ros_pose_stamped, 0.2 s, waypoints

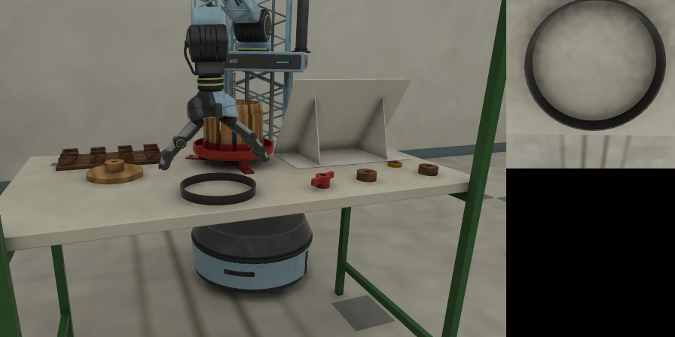R 922 76 816, -2 3 -100, -51 86 4, 152, tips 0 -120 156, 30 119 160, 0 118 160, -30 118 160. Base. Camera 1792 330 1063, -95 -17 -28, -19 98 2
pose: {position: {x: 0.9222, y: 0.0760, z: 0.8156}, orientation: {x: 0.265, y: -0.964, z: -0.020, w: 0.007}}
gripper: {position: 0.1523}
thumb: {thumb_x: 0.0000, thumb_y: -0.1197, thumb_z: 0.1561}
index: {index_x: 0.0303, index_y: 0.1187, index_z: 0.1600}
middle: {middle_x: 0.0000, middle_y: 0.1184, middle_z: 0.1603}
ring: {ring_x: -0.0303, ring_y: 0.1179, ring_z: 0.1603}
base: {forward: 0.0000, left: 0.0000, turn_left: 0.000}

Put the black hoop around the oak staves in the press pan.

pose: {position: {x: 0.9131, y: 0.0817, z: 0.7738}, orientation: {x: 0.265, y: -0.964, z: -0.020, w: 0.007}}
thumb: {thumb_x: 0.0000, thumb_y: -0.1119, thumb_z: 0.1619}
index: {index_x: 0.0303, index_y: 0.1146, index_z: 0.1618}
middle: {middle_x: 0.0000, middle_y: 0.1154, middle_z: 0.1611}
ring: {ring_x: -0.0303, ring_y: 0.1139, ring_z: 0.1621}
